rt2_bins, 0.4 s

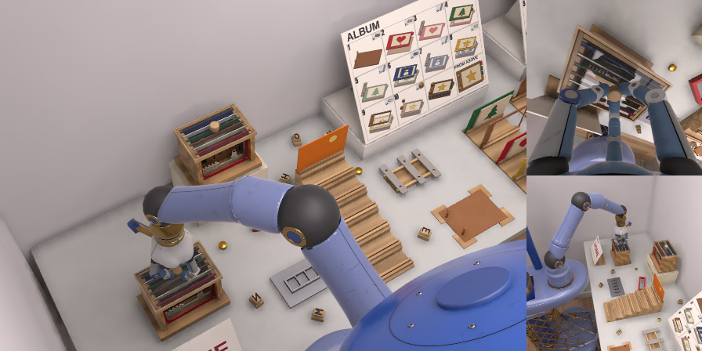R 517 169 148, 1 0 -100, -12 -99 0, 15, tips 0 -16 146, 14 7 146, -13 8 146. Base. Camera -142 461 1424, 47 -37 -80, -63 -78 0

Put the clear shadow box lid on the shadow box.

0 128 128 125 128 128 128 255 129 128 128 128 128 128 127 127 128 128 128 128
